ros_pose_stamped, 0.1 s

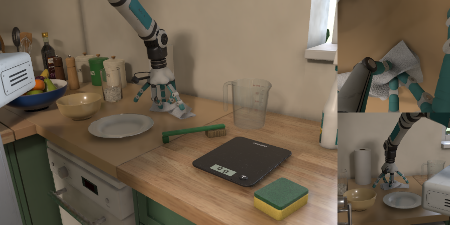R 654 -375 30, 8 -6 -100, 80 -59 10, 17, tips 0 -19 147, 112 -36 129, 9 12 147, -9 14 147, -111 -36 130. Camera -507 -408 390, 95 1 -32, -1 -100 -5
pose: {position: {x: 0.6537, y: -0.3750, z: 0.0298}, orientation: {x: 0.890, y: 0.453, z: 0.021, w: 0.044}}
gripper: {position: 0.0172}
thumb: {thumb_x: 0.0000, thumb_y: -0.0186, thumb_z: 0.1470}
index: {index_x: 0.1120, index_y: -0.0365, index_z: 0.1292}
middle: {middle_x: 0.0085, middle_y: 0.0117, middle_z: 0.1468}
ring: {ring_x: -0.0095, ring_y: 0.0137, ring_z: 0.1470}
little: {little_x: -0.1109, little_y: -0.0361, little_z: 0.1297}

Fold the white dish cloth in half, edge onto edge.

pose: {position: {x: 0.6539, y: -0.3751, z: 0.0300}, orientation: {x: 0.890, y: 0.453, z: 0.021, w: 0.044}}
gripper: {position: 0.0053}
thumb: {thumb_x: 0.0000, thumb_y: -0.0087, thumb_z: 0.1460}
index: {index_x: 0.1120, index_y: -0.0358, index_z: 0.1293}
middle: {middle_x: 0.0025, middle_y: 0.0037, middle_z: 0.1438}
ring: {ring_x: -0.0045, ring_y: 0.0067, ring_z: 0.1460}
little: {little_x: -0.1112, little_y: -0.0363, little_z: 0.1294}
